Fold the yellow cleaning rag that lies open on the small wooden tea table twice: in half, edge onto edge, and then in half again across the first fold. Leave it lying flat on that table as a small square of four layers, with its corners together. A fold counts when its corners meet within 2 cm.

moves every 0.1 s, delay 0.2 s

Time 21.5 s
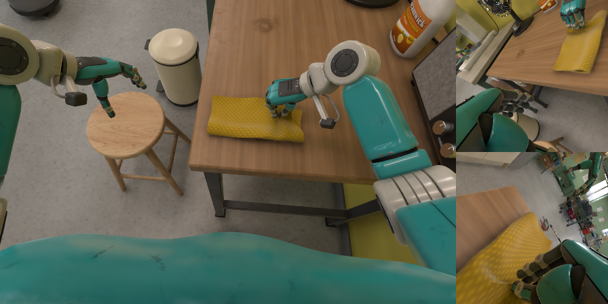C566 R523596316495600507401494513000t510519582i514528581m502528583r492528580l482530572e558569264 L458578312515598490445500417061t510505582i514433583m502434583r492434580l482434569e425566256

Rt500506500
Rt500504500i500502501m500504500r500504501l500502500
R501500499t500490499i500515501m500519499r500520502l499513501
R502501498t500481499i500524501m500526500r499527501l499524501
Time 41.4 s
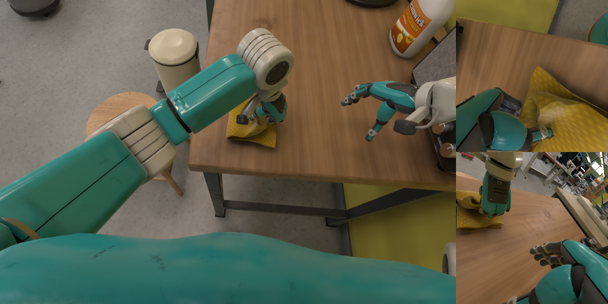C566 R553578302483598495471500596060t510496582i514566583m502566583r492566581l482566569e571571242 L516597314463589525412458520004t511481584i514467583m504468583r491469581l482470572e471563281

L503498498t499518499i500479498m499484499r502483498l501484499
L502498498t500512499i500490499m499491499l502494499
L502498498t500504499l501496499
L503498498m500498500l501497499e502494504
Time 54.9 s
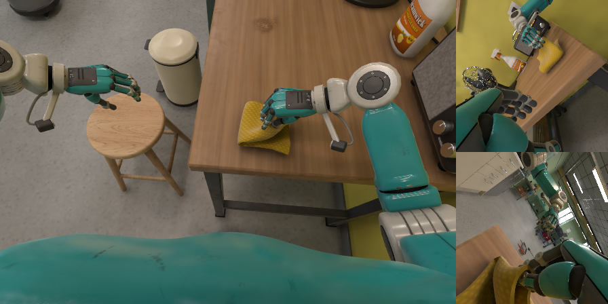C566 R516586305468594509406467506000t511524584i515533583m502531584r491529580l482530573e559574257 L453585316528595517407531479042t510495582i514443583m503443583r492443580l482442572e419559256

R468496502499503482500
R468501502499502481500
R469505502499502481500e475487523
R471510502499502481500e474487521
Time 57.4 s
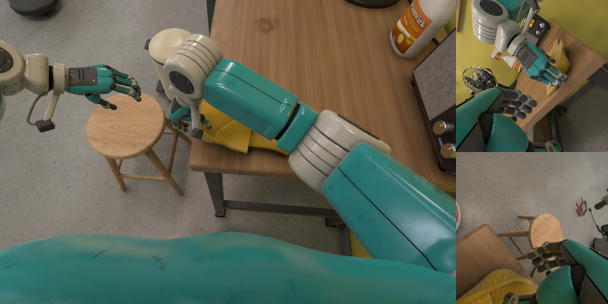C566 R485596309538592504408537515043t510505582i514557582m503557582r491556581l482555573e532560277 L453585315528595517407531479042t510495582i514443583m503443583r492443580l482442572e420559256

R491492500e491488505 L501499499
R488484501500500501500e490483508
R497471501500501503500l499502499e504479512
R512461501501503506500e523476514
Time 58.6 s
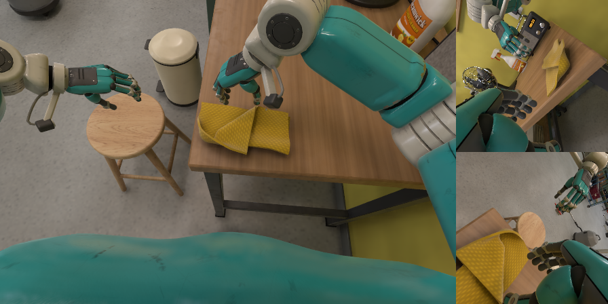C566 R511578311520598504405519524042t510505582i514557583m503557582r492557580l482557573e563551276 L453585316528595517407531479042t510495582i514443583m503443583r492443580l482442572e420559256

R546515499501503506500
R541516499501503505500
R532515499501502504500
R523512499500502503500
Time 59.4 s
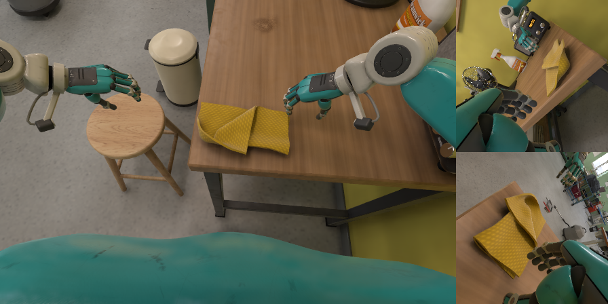C566 R535587311508600504405507530042t510505582i514557583m503557582r492557580l482557573e578553261 L453585316528595517407531479042t510495582i514443583m503443583r492443580l482442572e419559256

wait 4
R497500500 L510499500499501503500
R493501501499500500500 L521499502498503506500
R491502503499499500500 L533500504497505509500
R490504504498499499500 L540501505497506511500
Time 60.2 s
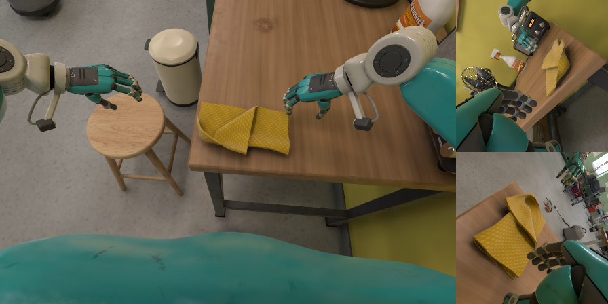C566 R535587311508600504405507530042t510505582i514557583m503557582r492557580l482557573e578553262 L454585316526595516407529479042t510495582i514443583m503443583r492443580l482442572e420559257

R489506504 L543503505497506512500
R490507503499499499500 L543505505497506512500
R492509502498499500500 L543509504496506512500
R494512501498499500500 L541514503496507512500
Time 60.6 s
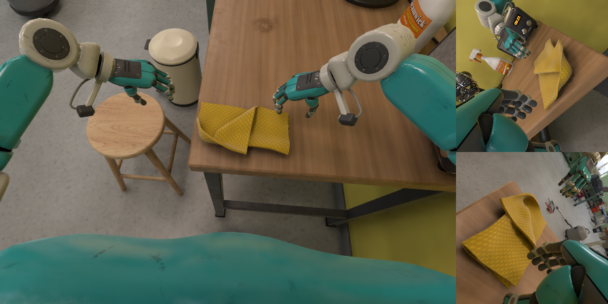C566 R531589313509600502404508528042t510505582i514557583m503557582r492557580l482557573e574555265 L469586318513599510402514486042t510495582i514443583m503443583r492443580l482442572e426560266

R496513500498499500500 L536522502497507512500
R498513500499499499500 L529527501497506511500
R499514499 L517524499498504507500
R499514498 L506518499
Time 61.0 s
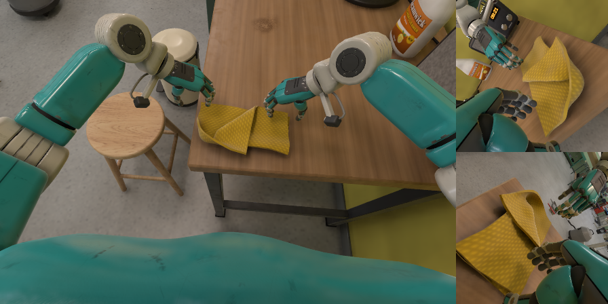C566 R528594314510600499404509527042t510505582i514557583m503557582r492557580l482557573e570557267 L486592320496600504400496495042t510495582i514443583m503443583r492443580l482442572e440562276

R500511498 L500512498
R500506499 L499507498
R502503498
R503501497
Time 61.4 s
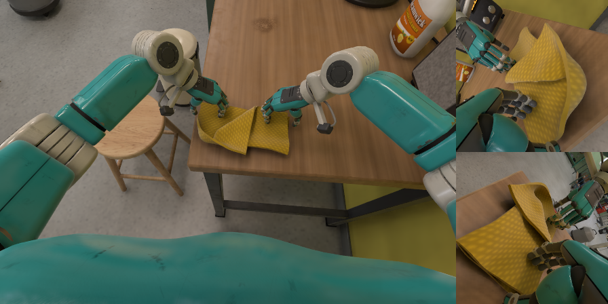C566 R528600314510599499404510526042t510505582i514557583m503557582r492557580l482557573e569559266 L490601320489599503401489499042t510495582i514443583m503443583r492443580l482442572e445564278

R506501496
R507501495m500499501
R508501494
R508501495
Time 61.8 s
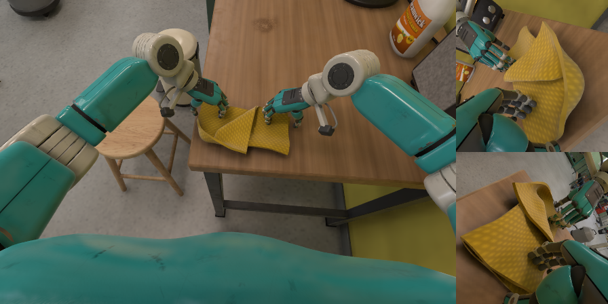C566 R529600314510599499404510526044t510505582i514558583m503558582r492557580l482557573e570559266 L490601320490599503400490499042t510495582i514443582m503443583r492443580l482442572e446564278

R507501495i501497500m500495500
R505501496i501496500 Lm500501500
Rm500492500 Lm500502500
R502501498i500496500
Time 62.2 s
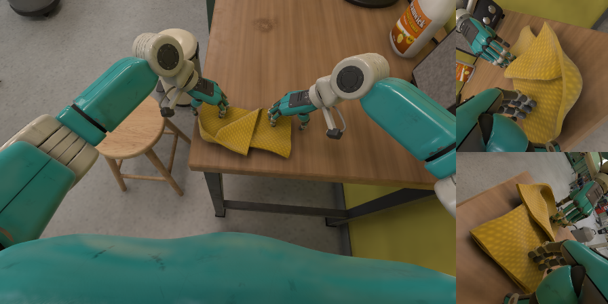C566 R531600312510600499404510526046t510505582i514559583m502562583r492557580l482557573e572559264 L490601320490599503400490499043t510495582i514443582m503442583r492443580l482442572e446564278

Rm500493500
Li500500501
hold
Ri500497500m500493499
R503501498499501500500 Li500499500l500499500
R505501498499502500500i500497501 Lm499502500
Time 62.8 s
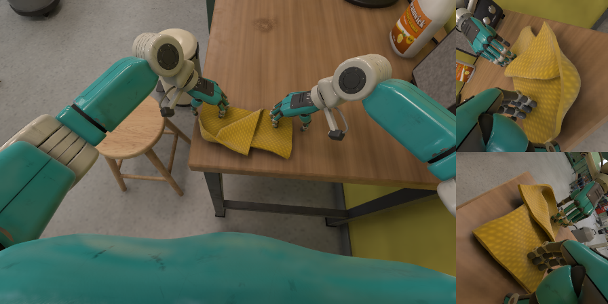C566 R532600312510600499404510526043t510505582i514557582m502558583r492557580l482558572e572559264 L490601320490599503400490499042t510495582i514443583m503442582r492443580l482442572e446564278

R507500497500504499500 Lm499502501
R507500496500504499500
R507501496500504499500m501498500
R506501497500503500500i500494500m501500501 Lm500502500l500501500
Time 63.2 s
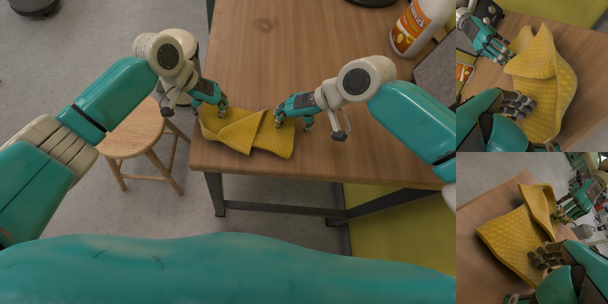C566 R534600311510600499405510529042t510505582i514559583m502554582r492557580l482558572e573559263 L490601320490599503400490499042t510495582i514443583m502443583r492443580l482441572e446564278

R504501498m501501501
Ri500491500m500501501
Rm500502500
hold
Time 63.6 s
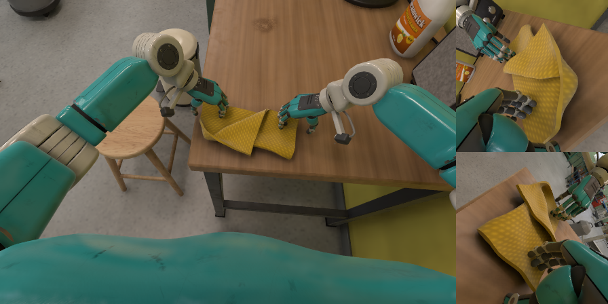C566 R535600311509600498406509532042t510505582i514559583m503554583r492557580l482558572e574558262 L490601320490599503400490499042t510495582i514442583m502443583r492443580l482442572e446564278

Ri499492499m500503500
Rm499503500 Li501501500
R501498498m499504500 Lm500501499
R501493498i500495500
R503488497502502503500m500504500
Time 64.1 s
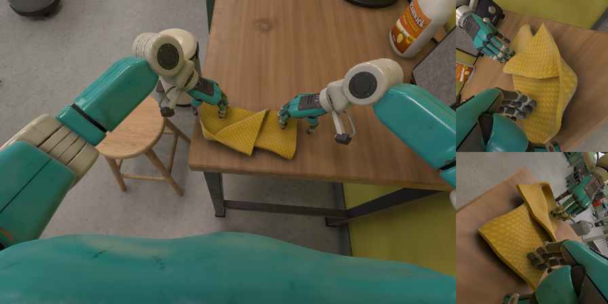C566 R535600311509600498406509532040t510505582i514555582m503555582r492557580l482558572e574558262 L490601320490599503400490499042t510495582i514443583m502444583r492443580l482442572e446564278

R505485496505503509500i500502500m500501500
R507486493507504513500i500505500m500499500 Lm501500500
R510489491507504514500i500506500 Li500501500
R510493492506503512500 Lm500500501
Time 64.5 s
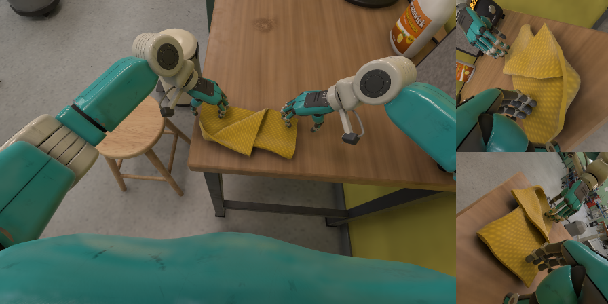C566 R536596310504600501406503535040t510505582i514551582m502559582r492557580l482558572e577557259 L490601320490599503400490499042t510495582i514443583m502444582r492443580l482442572e445564278

R508496493505502508500 Lm500499501
R504498495503502505500 Li500501500
hold
hold
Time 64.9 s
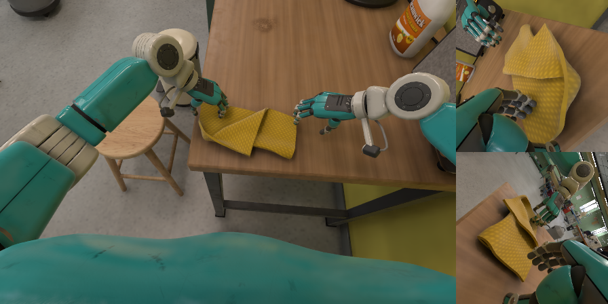C566 R540593307487598511409483539042t510505582i514557582m502557582r492557580l482558572e582556250 L490601320490599503400490499042t510495582i514443583m503444583r492443580l482442572e445564278

Lm500498500
hold
R498499497t500501500i500498500r500496500l500496500 L498500499
R494498492502503502500t500509499i500494500m500498500l500496500 L498496499i500501501
R489497485503505505500t500502500i500499500l500497499 L495487498501499499500
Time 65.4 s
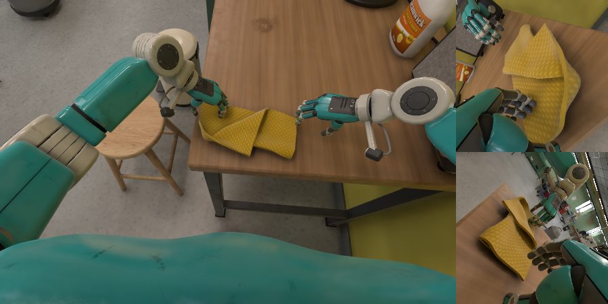C566 R540593307485598511410482539042t510505582i514557582m502557582r492557580l482558572e583556250 L490601320490599503400490499042t510495582i514443582m503444582r492443580l482442572e445564278

R482497479505508508500t501511499i500494500m500496500 L484474497502497492500
R476499477506510510500t500499500i500499500l500502499 L471467495504495486500
R471501479506510510500l500501500 L457473493504494483500m500501500
R468503483506510511500i500502500 L450483492504494483500i500499499
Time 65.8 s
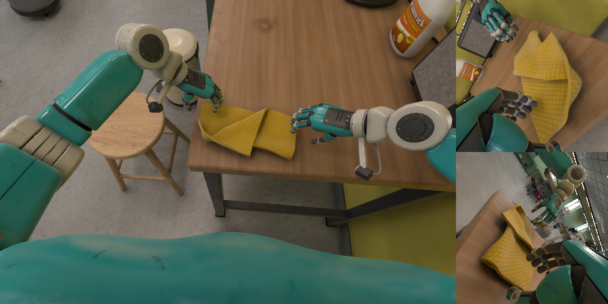C566 R535592301479596518415473546031t510512582i514552582m502554583r492553580l482553572e585554244 L486594320497600504400497496042t510495582i514444583m503442583r492443580l482442572e441563277

R466505488506510511500 L449491493504494484500
R466508493506510511500 L454496494504495486500
R469511499507510511500 L464499495503496489500
R472512504506509509500 L475500496502497492500
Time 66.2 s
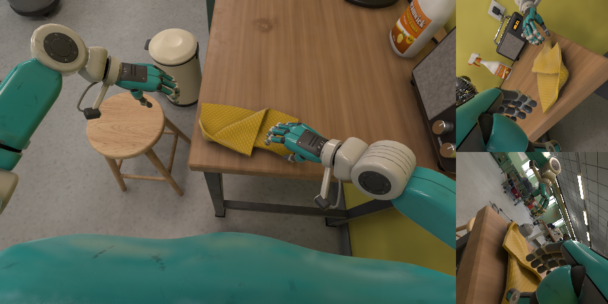C566 R520594295466589532430454555034t510509582i514553582m502553583r492553580l482554573e580564236 L465587317522597512404524487042t510495582i514443582m503443583r492443580l482442572e424561263

R478509509503505505500 L488500497
R483505511
R488502511
R491500509t500505500i500495500m500495500r500495500l500497500 L501499499
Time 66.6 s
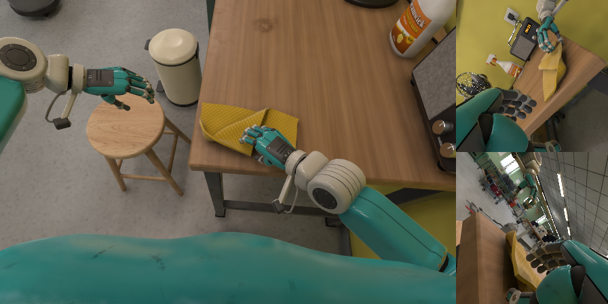C566 R511598298462584539439445558034t510509582i514553582m502553583r492553580l482554573e570574234 L458587317529595514406531485042t510495582i514443582m503443583r492443580l482442572e423560260

hold
Rt500505500i500495500m500495500r500495500
R501498498t500504500i500496500m500495500r500495500l500497500
R502498498t500504500i500496500m500495500r500495500
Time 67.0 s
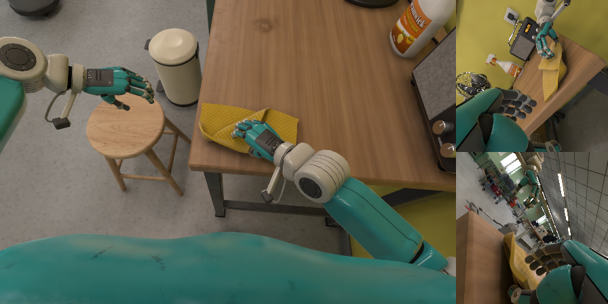C566 R507598301462584539439446557025t510513582i514548582m502548583r492549580l482551573e566576237 L458587317529595514406531485042t510495582i514443582m503443583r492443580l482442572e422560260

Ri500496500m500495500r500495500l500497500
R502499498t500504500i500496500m500495500r500495500l500497500
Rt500504500i500496500m500495500r500495500l500497500
R501498498i500496500m500495500r500495500l500496500
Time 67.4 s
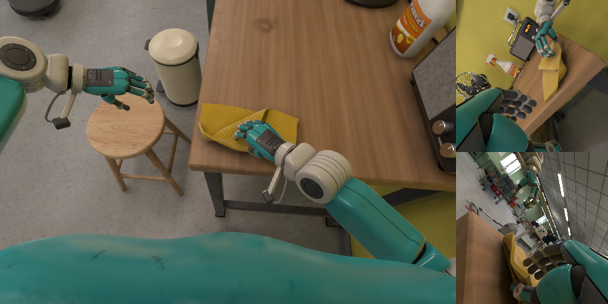C566 R508598301462584539439446557017t510517582i514544582m502543583r492543580l482548573e566576237 L458587317529595514406531485042t510495582i514443582m503443583r492443580l482442572e422560260

R501498498t500504500i500496500m500495500r500495500l500495500
R502498498t500504500i500496500m500495500r500495500l500494500
Rt500504500i500496500m500495500r500495500l500494499
R500497499500500499500t500504500i500496500m500495500r500495500l500493499
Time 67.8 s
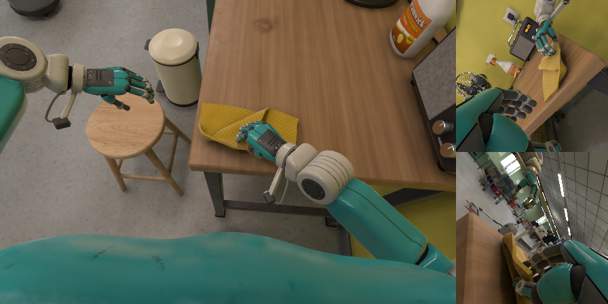C566 R508598301462584539439446557006t510522582i514539583m502536583r492536580l482542573e567576237 L458587317529595514406531485042t510495582i514443582m503443583r492443580l482442572e422560260

R497491501497500496500t500505500i500495500m500494500r500494500l500494500
R497487502494500494500t500506500i500494499m500494499r500495500l500495500
R498490501t500508499i500493498l501495500
R500496500499501498500t500507499i500493498l501495500
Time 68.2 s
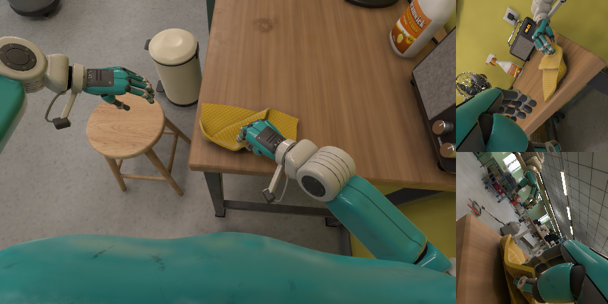C566 R507595301465586537437450559002t510522583i514536584m502532584r491531581l481535572e566576237 L458587317529595514406531485042t510495582i514443582m503443583r492443580l482442572e422560260

Rt500505498
R501499499500500500500t501508498i499497499
Rt502520494i498493497m502493497
Rt503530487i498488494m502491495
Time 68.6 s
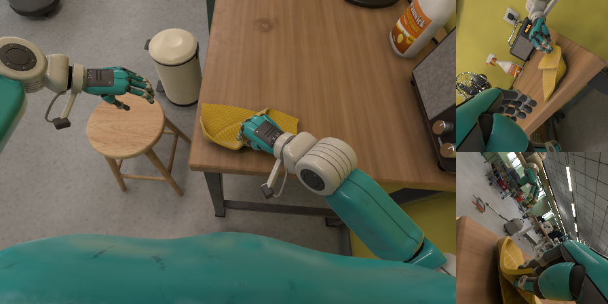C566 R507594302468588535436453561001t509521584i514533583m501531584r492528581l482530572e565577239 L458587317529595514406531485042t510495582i514443582m503443583r492443580l482442572e422560260

Rt505534482i499485492m503490493
hold
Rm502489493
R501500499t505532483
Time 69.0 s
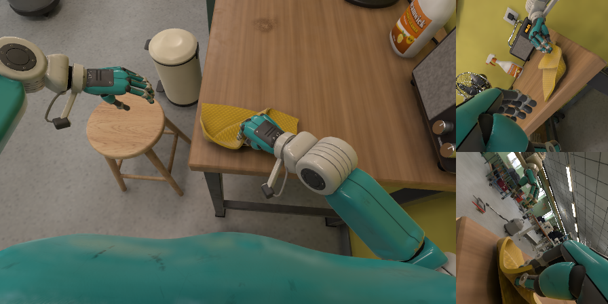C566 R507594302468588534436453561000t509524583i514535583m502532584r492528581l482530572e565577239 L458587317529595514406531485042t510495582i514443582m503443583r492443580l482442572e422560260

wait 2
R499494502497500497500
R497489505494501494500
R494486511491501491500
R491485517488501489500
